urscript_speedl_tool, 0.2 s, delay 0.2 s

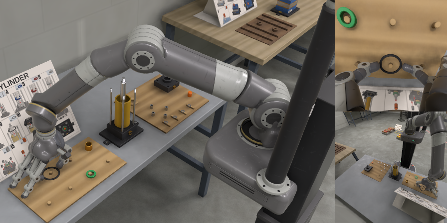R -300 1090 1008, 0 100 0, -62 0 -78, 56, tips 0 -40 163, 30 125 157, 0 39 166, -30 124 157. Base. Camera 1101, 6 62 79, 100 -10 0

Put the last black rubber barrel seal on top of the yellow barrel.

speedl(in_tool([0.000, 0.000, 0.000, 0.00, 0.00, 0.00]), a=5)
rq_move(180)
set_thumb([0.000, 0.023, -0.028])
set_index([0.000, 0.000, 0.000])
set_middle([0.000, -0.029, -0.027])
set_ring([0.000, 0.000, 0.000])
set_base([0.000, 0.000, 0.00])
